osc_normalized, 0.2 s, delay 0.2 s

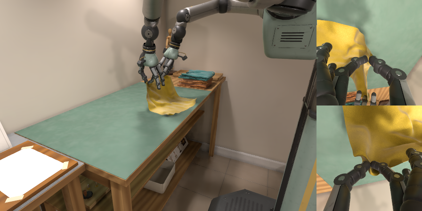R 613 -126 973, 26 15 -96, 0 99 15, 0, tips 0 -7 146, 23 78 145, 0 9 148, -23 78 145. L 611 86 974, 19 -15 -97, 98 2 18, 0, tips 0 8 145, 23 -78 145, 0 -9 147, -23 -77 145. Base. Camera 103 884 1207, 46 -81 -36, -87 -49 -1

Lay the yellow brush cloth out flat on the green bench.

[0.113, 0.000, -0.124, -0.023, 0.022, 0.016, 0.99, 0.000, 0.000, 0.000, 0.000, 0.000, 0.000, 0.000, 0.000, 0.000, 0.000, 0.000, 0.000, 0.117, -0.004, -0.119, 0.018, 0.029, -0.013, 1.00, 0.000, 0.000, 0.000, 0.000, 0.000, 0.000, 0.000, 0.000, 0.000, 0.000, 0.000, 0.000, 0.000, 0.000, 0.000]
